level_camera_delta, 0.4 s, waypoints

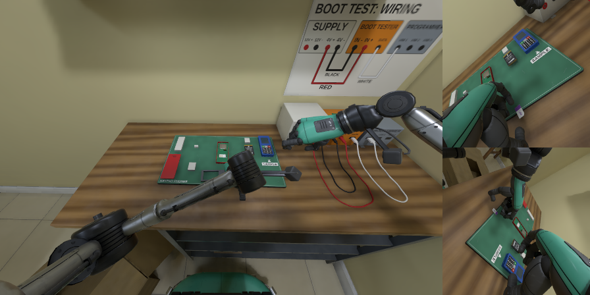R 238 339 322, -2 94 34, -100 -3 2, 26, tips 17 18 107, 16 75 108, 6 43 74, -9 40 66, -21 39 60. L 65 433 243, 0 99 -10, -2 -10 -99, 28, tips 16 -17 106, 16 -76 108, 7 -44 74, -10 -40 66, -21 -39 59. Base. Head 0 36. Camera 454, 0 72 70, 100 0 0

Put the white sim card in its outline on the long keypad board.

R500500500500500500501t499500500i500500500m500500500r500500500l500501499 L500500500500507500489t501492500i501506500m500500499r500500500l500500499 B500500500
